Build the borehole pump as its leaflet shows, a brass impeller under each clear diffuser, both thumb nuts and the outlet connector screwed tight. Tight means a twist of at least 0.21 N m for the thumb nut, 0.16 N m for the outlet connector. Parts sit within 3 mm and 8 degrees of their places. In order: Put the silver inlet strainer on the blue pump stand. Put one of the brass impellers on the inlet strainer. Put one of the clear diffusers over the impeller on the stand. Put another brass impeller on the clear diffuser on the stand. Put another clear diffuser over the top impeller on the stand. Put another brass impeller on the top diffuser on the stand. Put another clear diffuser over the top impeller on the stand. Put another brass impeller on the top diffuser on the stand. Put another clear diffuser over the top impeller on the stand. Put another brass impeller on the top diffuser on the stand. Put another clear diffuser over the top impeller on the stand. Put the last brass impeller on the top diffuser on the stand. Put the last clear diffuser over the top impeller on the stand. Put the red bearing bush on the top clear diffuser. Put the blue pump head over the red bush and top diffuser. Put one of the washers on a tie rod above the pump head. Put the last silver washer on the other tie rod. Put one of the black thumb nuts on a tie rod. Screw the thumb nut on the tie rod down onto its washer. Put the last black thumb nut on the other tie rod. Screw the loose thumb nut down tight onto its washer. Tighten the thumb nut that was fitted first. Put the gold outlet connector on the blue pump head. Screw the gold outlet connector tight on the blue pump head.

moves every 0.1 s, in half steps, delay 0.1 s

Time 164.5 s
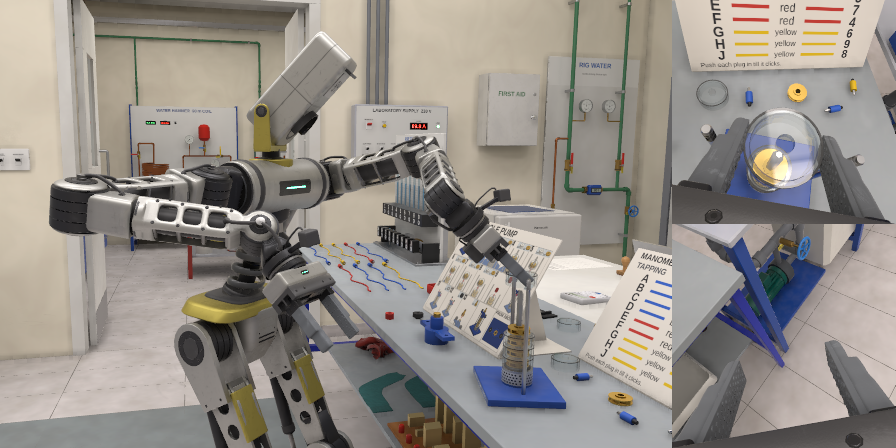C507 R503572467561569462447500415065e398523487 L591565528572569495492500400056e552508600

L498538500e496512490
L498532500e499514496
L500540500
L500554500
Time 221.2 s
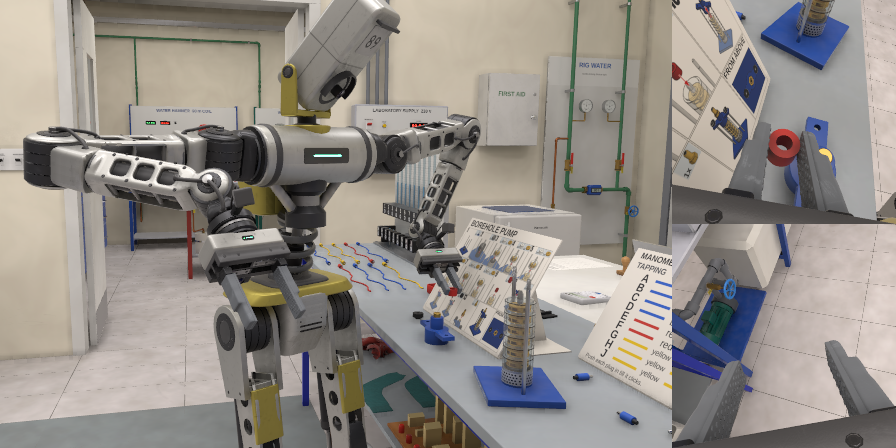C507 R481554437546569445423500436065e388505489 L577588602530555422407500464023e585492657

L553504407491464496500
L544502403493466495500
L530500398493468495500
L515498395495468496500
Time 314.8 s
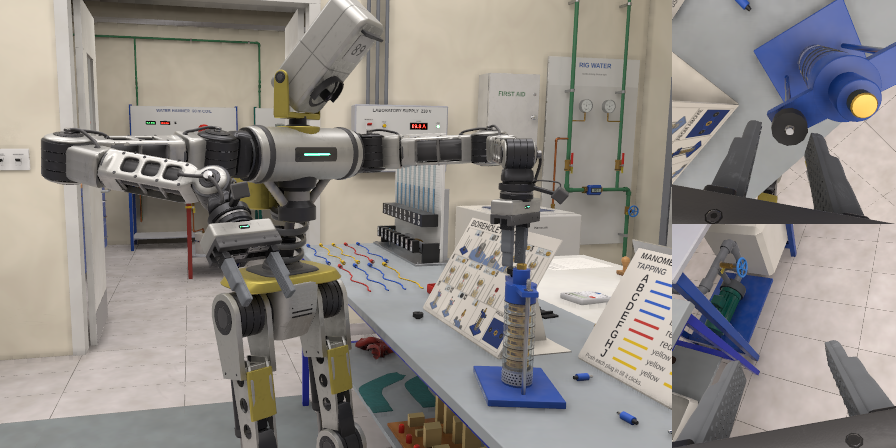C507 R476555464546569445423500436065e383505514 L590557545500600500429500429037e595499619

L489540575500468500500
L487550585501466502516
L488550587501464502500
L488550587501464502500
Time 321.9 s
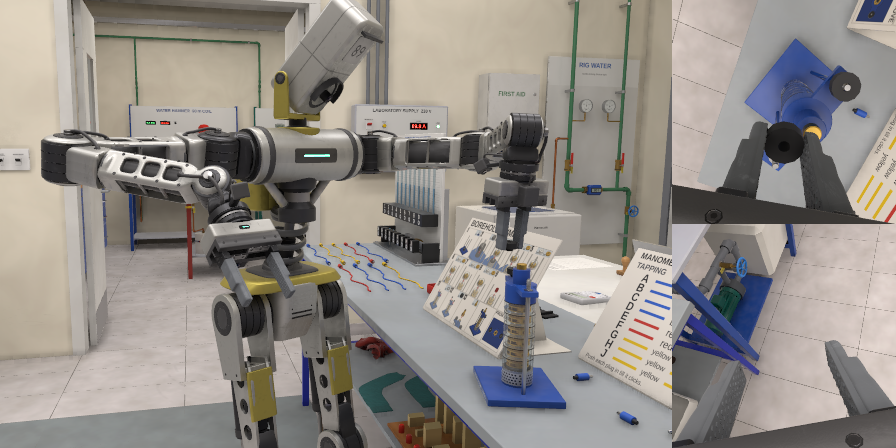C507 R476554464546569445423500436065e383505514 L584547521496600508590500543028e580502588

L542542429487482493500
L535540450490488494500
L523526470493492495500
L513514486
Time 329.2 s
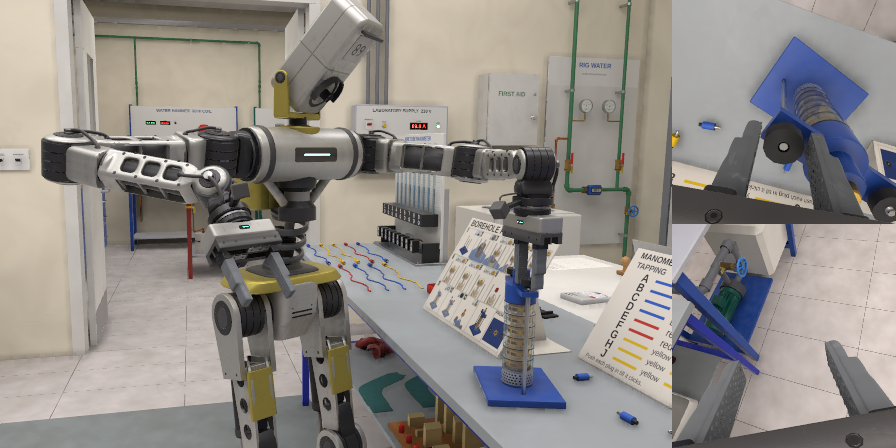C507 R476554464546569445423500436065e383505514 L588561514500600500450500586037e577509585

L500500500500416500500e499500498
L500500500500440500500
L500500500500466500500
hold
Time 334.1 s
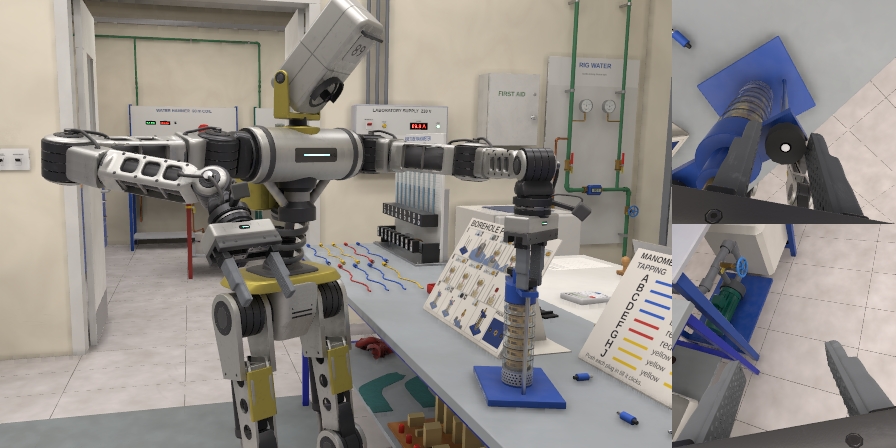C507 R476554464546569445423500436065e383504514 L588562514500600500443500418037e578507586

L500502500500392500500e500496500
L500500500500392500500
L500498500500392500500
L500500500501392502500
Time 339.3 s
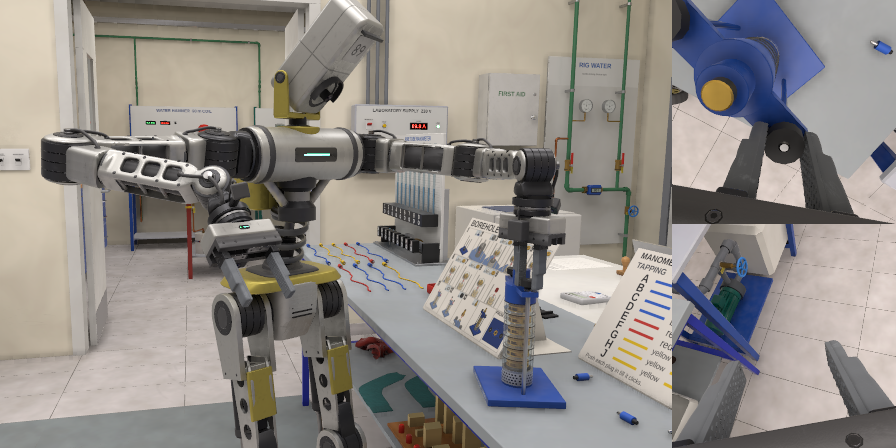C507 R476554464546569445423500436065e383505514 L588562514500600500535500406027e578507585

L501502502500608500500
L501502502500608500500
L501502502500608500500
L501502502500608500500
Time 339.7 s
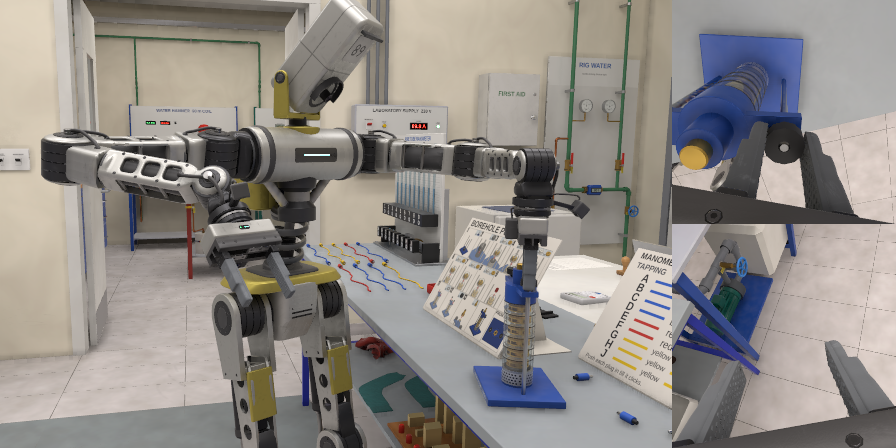C507 R476554464546569445423500436065e383505514 L588562514500600500456500410027e578507586

L501502502500606500500e502492504
L500502500500586500500
L500502500500562500500
L500500500500534500500
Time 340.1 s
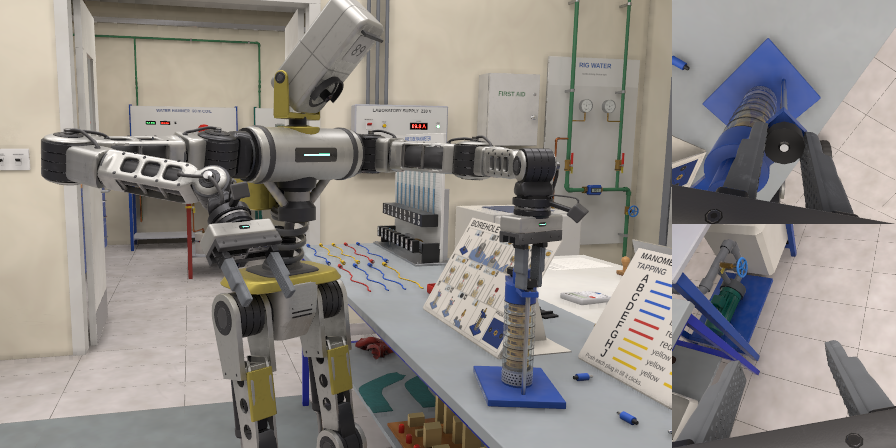C507 R476554464546569445423500436065e383505514 L588562514500600500409500459027e578506585

hold
hold
L500500500500500500514
L500500500500500500509
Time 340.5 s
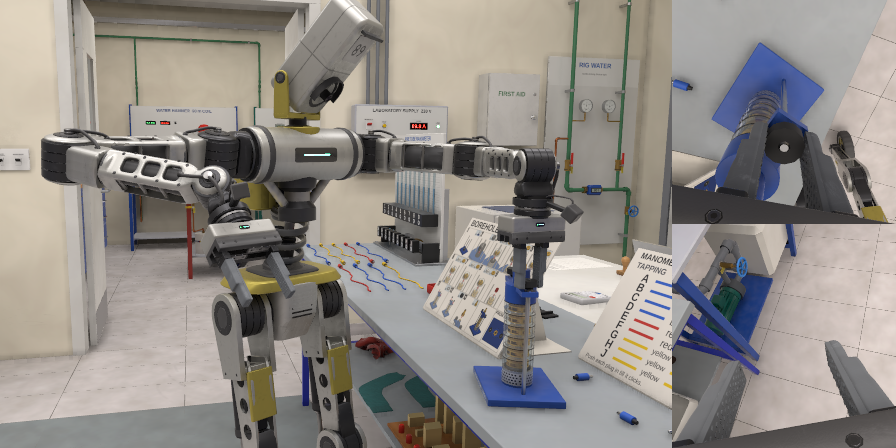C507 R476554464546569445423500436065e383505514 L588562514500600500405500469027e578507586

hold
hold
L500500500500492500500
L500500500500454500500
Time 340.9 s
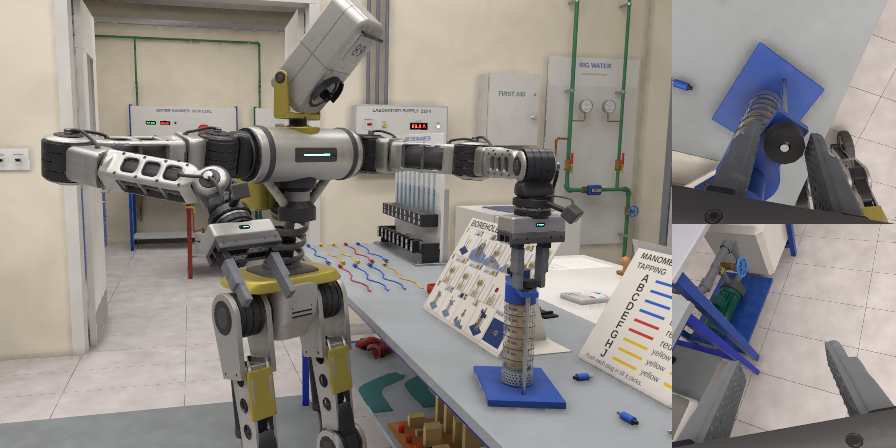C507 R476554464546569445423500436065e383505514 L588562514500600500405500468036e578507586

L500500500500414500500
L500500500500396500500
L500500500500392500500
L500500500500392500500e501498502
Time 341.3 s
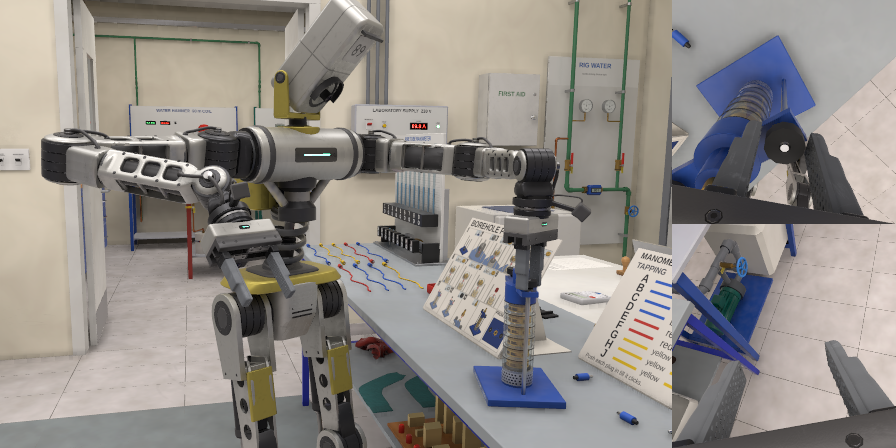C507 R476554464546569445423500436065e383505514 L588562514500600500442500418036e578508586

L500502500500392500500
L500500500500392500500
L500500500500392500500
L500500500500392500500e500496496
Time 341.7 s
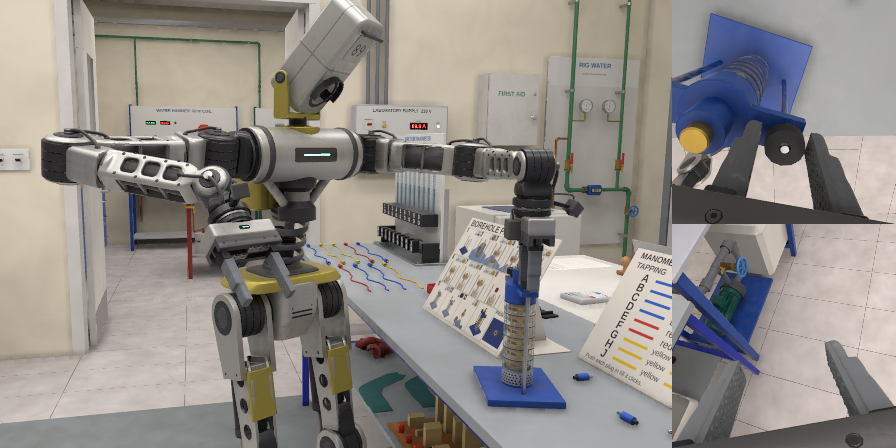C507 R476554464546569445423500436065e383505514 L588562514500600500520500402036e578508586

L500500500502392499500
L500500500500392500500
L500500500500392500500
L501500502501392502500
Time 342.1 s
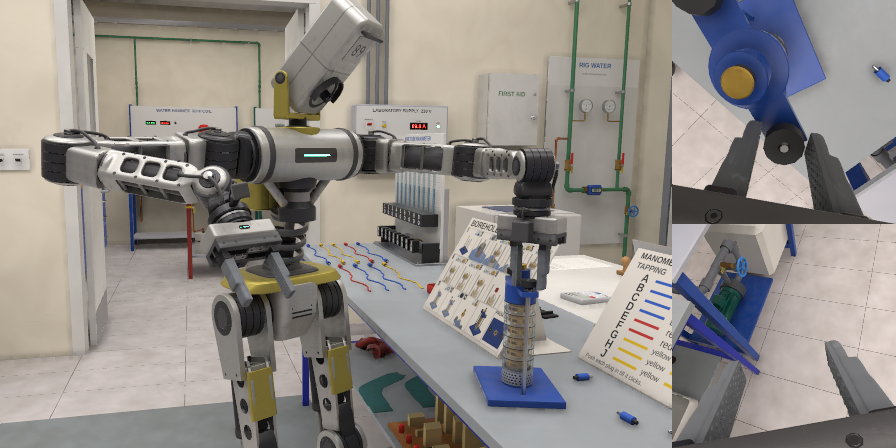C507 R476554464546569445423500436065e383505514 L588562514500600500585500447036e578508585

L500500500500392500500e499498498
L500500500500392500500
L500500500500392500500
L500502500500392500500
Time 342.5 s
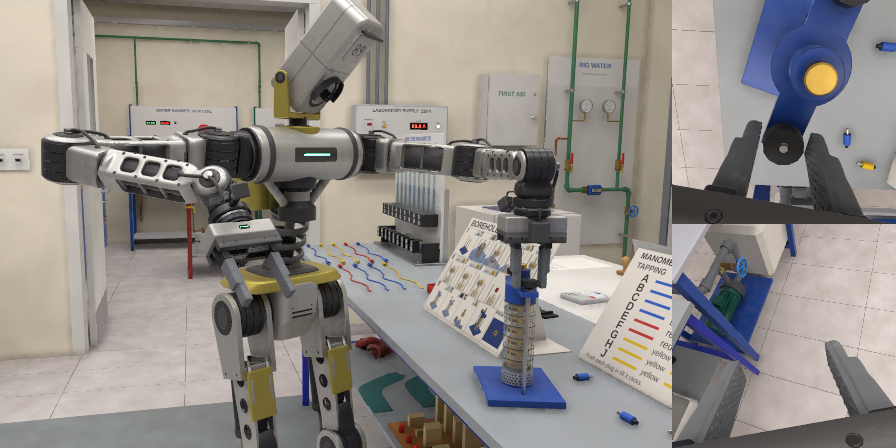C507 R476554464546569445423500436065e383505514 L588562514500600500597500526036e577508585

L499500498500392500500e500496504
L500500500500392500500
L500498500500392500500
L500500500500392500500
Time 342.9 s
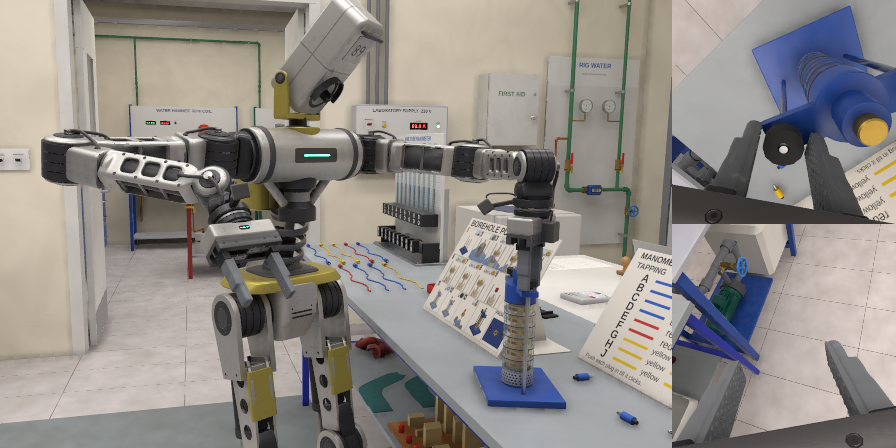C507 R476554464546569445423500436065e383505514 L588562514500600500547500588036e577508585

L500500500500394500500
L500500500500392500500e501496502
L500500500500392500500
L500500500500392500500
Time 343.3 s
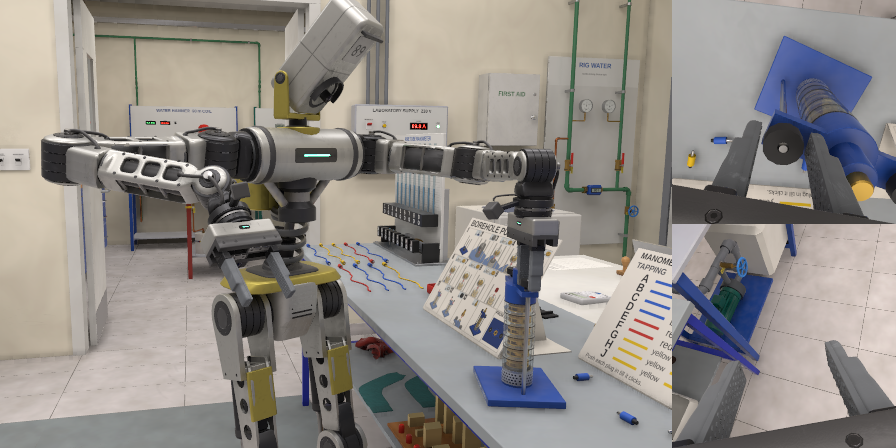C507 R476554464546569445423500436065e383505514 L588562514500600500469500595036e577508585

L500500500500396500500
L500500500500414500500
L500500500500438500500
L500500500500468500500
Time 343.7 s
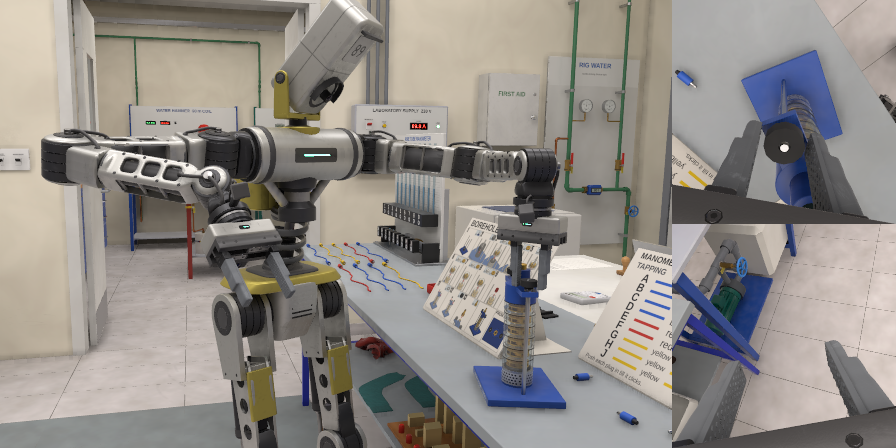C507 R476554464546569445423500436065e383505514 L588562514500600500415500553036e577509585

hold
hold
L500502500500500500476
hold
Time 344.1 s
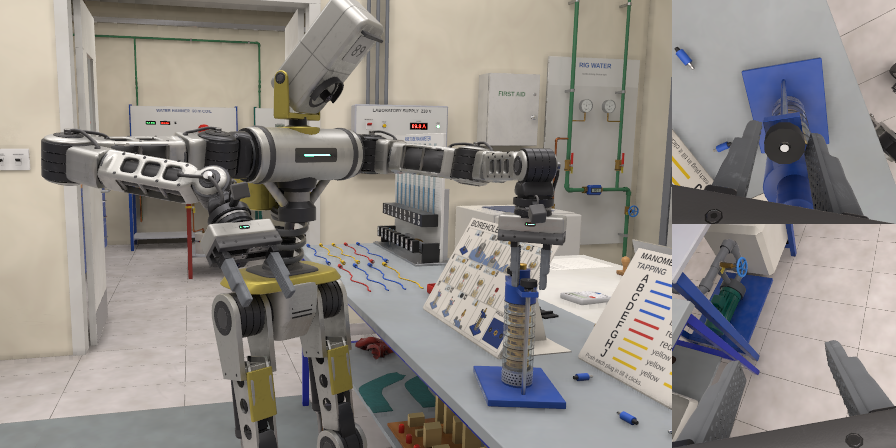C507 R476554464546569445423500436065e383505514 L588562514500600500411500545036e577510585

L500500500
hold
L500500500500508500500
L500500500499546498500
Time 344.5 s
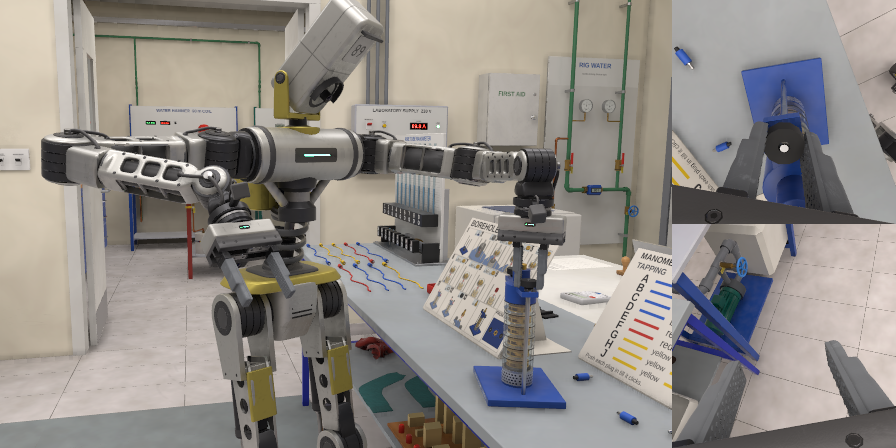C507 R476554464546569445423500436065e383505514 L588562514500600500412500547027e577510585

L500500500499586498500e503492501
L500500500500604500500
L500500500500606500500
L500500500500608500500
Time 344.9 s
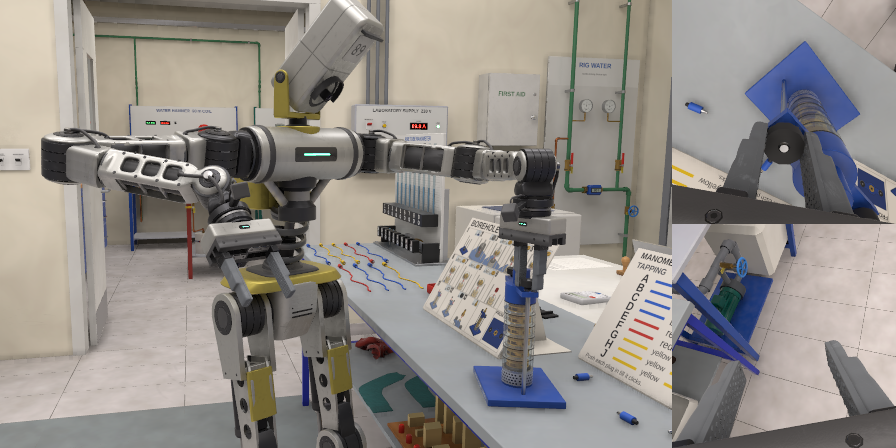C507 R476554464546569445423500436065e383504514 L588562514500600500464500593027e577509585

L500500500500608500500
L498500501500608500500e502496504
L499500503500608500500
L501500502500608500500
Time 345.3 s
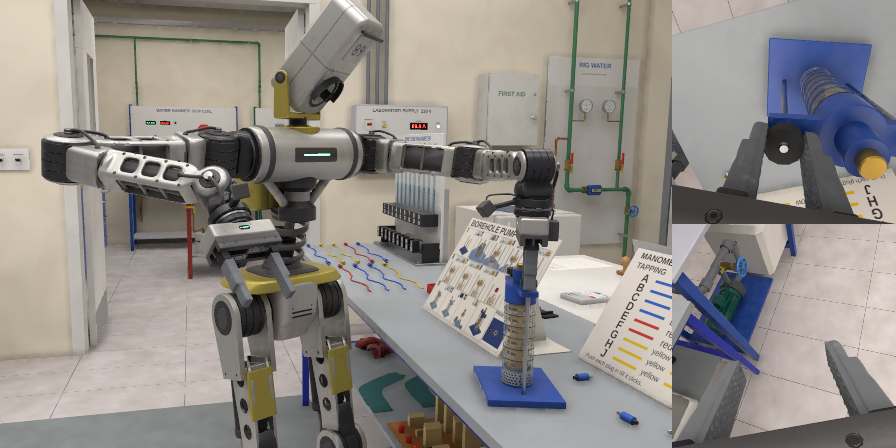C507 R476555464546570445423500436065e383505514 L588562514500600500543500590027e578508586

L501500502500608500500
L501500502500608500500e501492497
L501500502502608499500
L501500502502608499500
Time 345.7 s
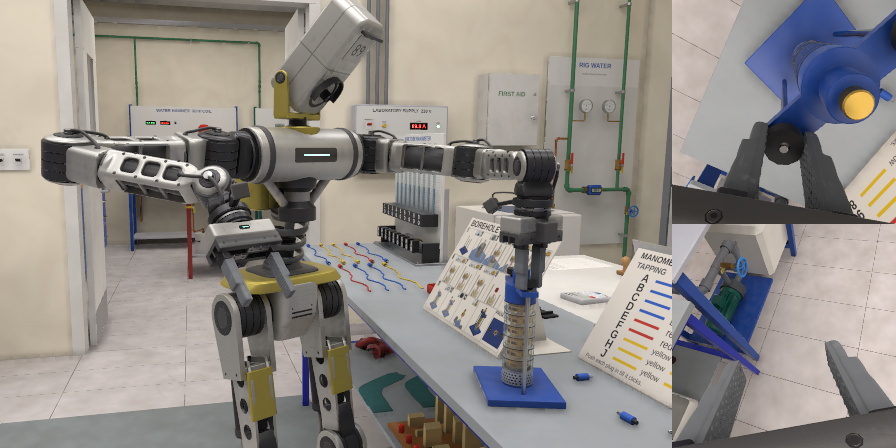C507 R476554464546569445423500436065e383505514 L588562514500600500595500531027e578508585

L501500502500608500500
L501500502500608500500
L501500502500608500500
L501500502500608500500e501492502
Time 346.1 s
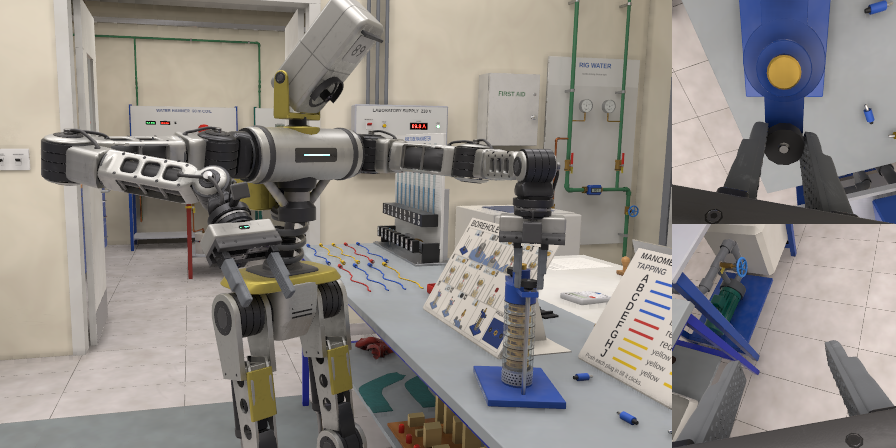C507 R476554464546569445423500436065e383505514 L588562514500600500588500452027e577508585

L501500502499608498500
L501500502499608498500
L501500502499608498500
L501500502499608498500
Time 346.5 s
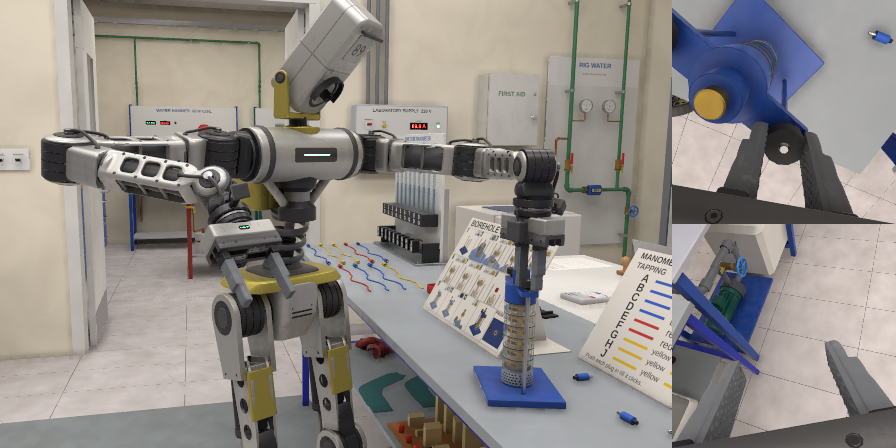C507 R476555463546570445423500436065e383505514 L588562514500600500525500403027e578507585

L501502502500608500500
L501502502500608500500e502494504
L501502502500608500500
L501502502500608500500
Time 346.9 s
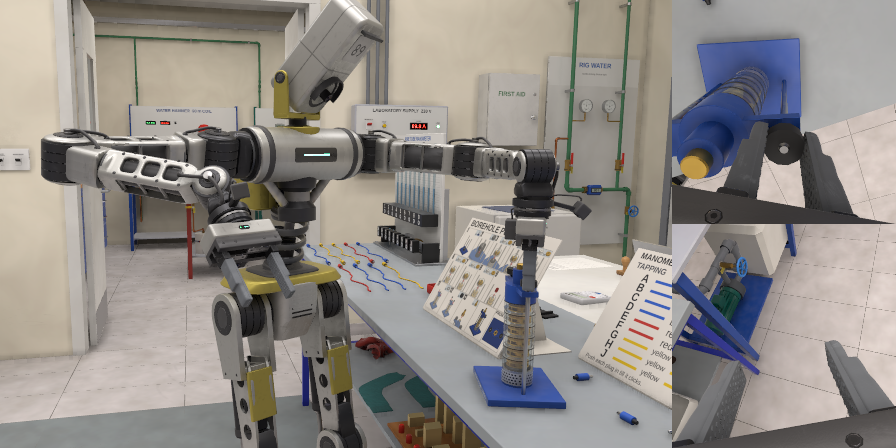C507 R476555464546569445423500436065e383505514 L588562514500600500447500415027e577507585

L501502502500604500500
L501502502500586500500
L501500502500562500500
L501500502500534500500
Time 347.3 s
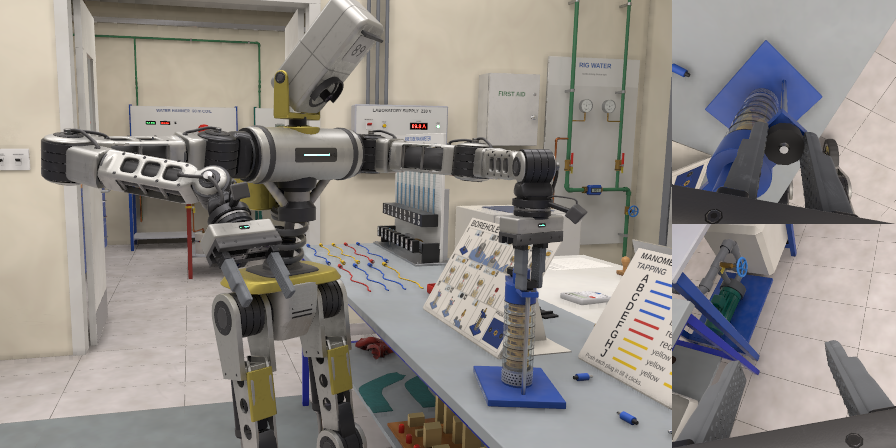C507 R476555464546569445423500436065e383505514 L588562514500600500407500464027e578507585

hold
hold
L501500502500498500515
L501500502500498500509
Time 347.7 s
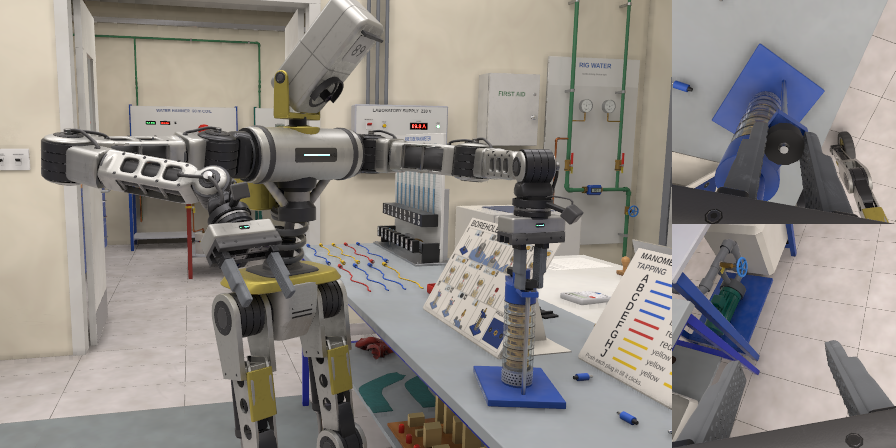C507 R476554464546569445423500436065e383505514 L588562514500600500405500469041e578507586

hold
hold
L499500498500492500500
L499500498500454500500e499494503
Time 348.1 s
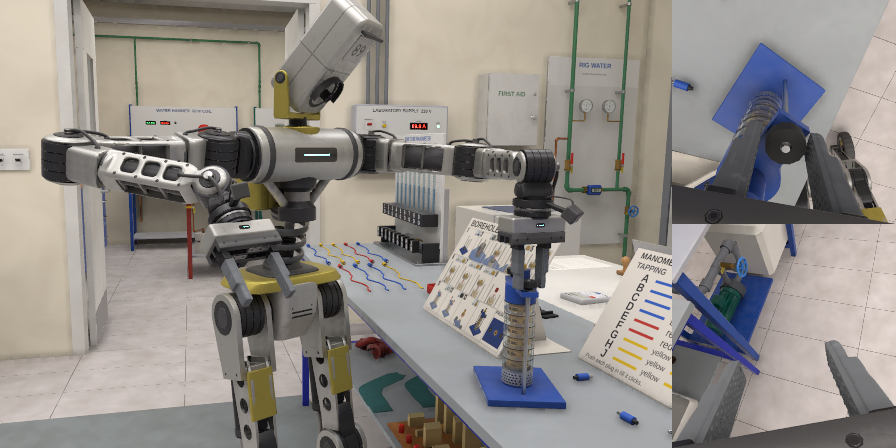C507 R476554464546569445423500436065e383505514 L588562514500600500406500466036e578508586

L500500500500414500500
L500500500500396500500
L500500500500392500500
L500500500500392500500
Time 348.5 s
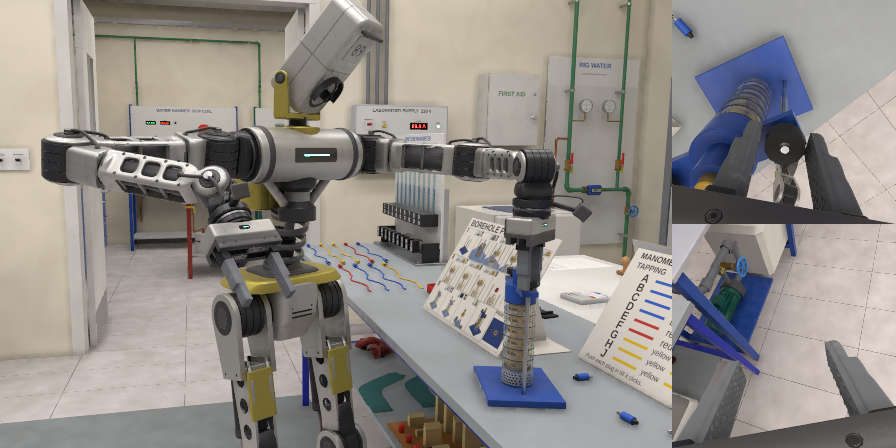C507 R476554464546569445423500436065e383505514 L588562514500600500451500413036e578508586

L500500500500392500500e500496500
L500500500500392500500
L500500500500390500500
L500502500500390500500
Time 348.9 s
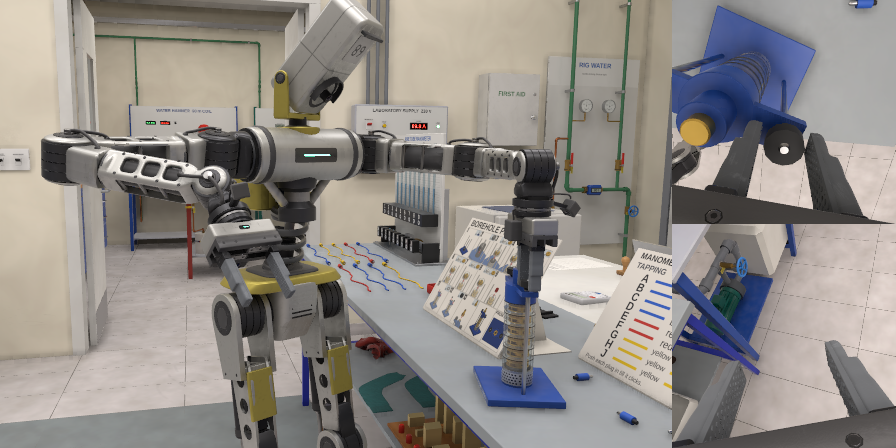C507 R476554464546569445423500436065e383505514 L588562514500600500531500405036e578508585

L500500500500392500500
L500500500500392500500e500494500
L500500500500392500500
L500498500500392500500
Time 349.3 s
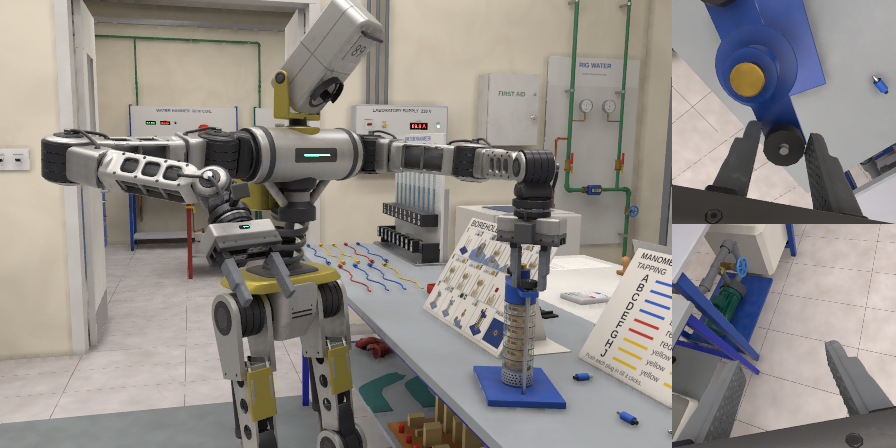C507 R476554464546569445423500436065e383505514 L588562514500600500590500457036e578507585

L500500500500390500500
L498500501500390500500
L498502501500392500500
L500500500500392500500e500498504
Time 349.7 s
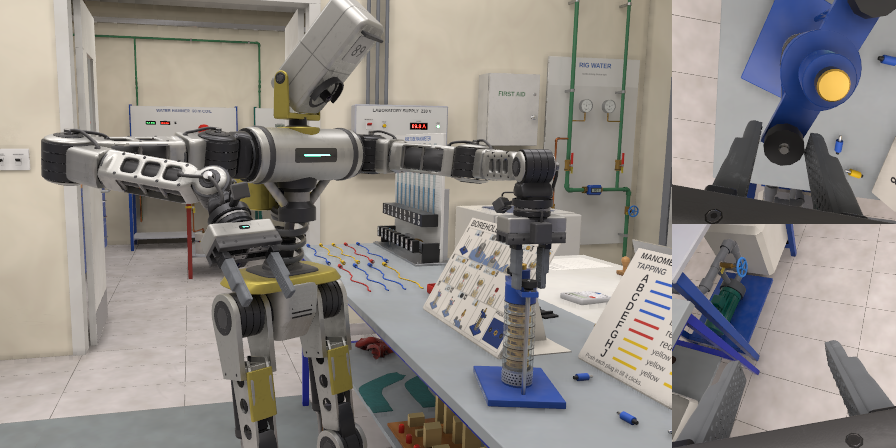C507 R476554464546569445423500436065e383505514 L588562514500600500593499537036e577509585

L500500500498392501500
L502498499498392501500
L501500502501392502500
L500500500500390500500e500500500
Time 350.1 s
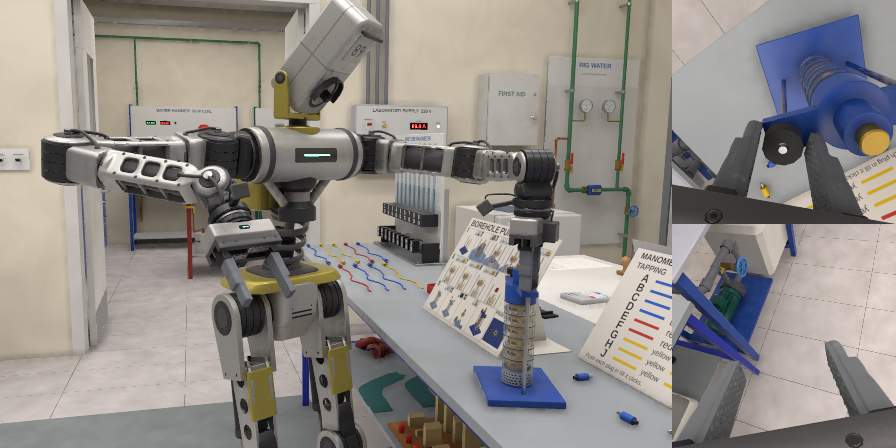C507 R476554464546569445423500436065e383505514 L588562514500600500536500593036e577509585

L500502500500394500500
L500500500500414500500
L500500500500438500500
L499500498500468500500
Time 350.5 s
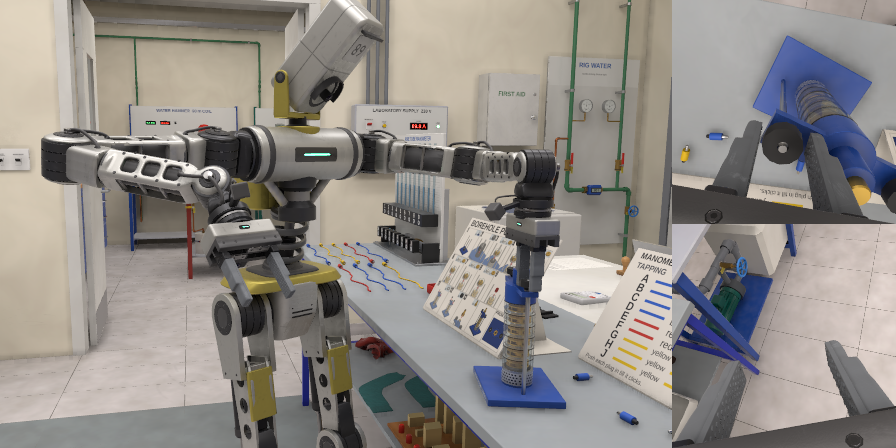C507 R476554464546569445423500436065e383504514 L588562514500600500473500596036e577509585

L500500500500490500500
hold
L500500500500500500477
hold
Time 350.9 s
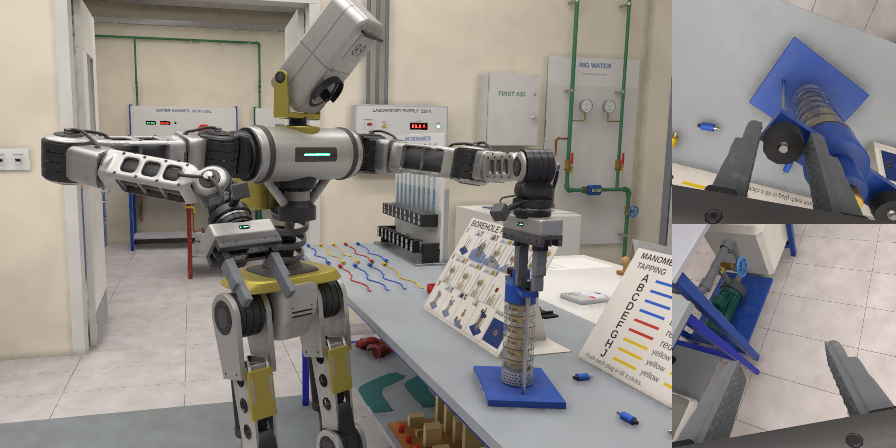C507 R476554464546569445423500436065e383504514 L588562514500600500468500595036e577509585

hold
hold
L500500500500508500500
L500500500500546500500e501494502
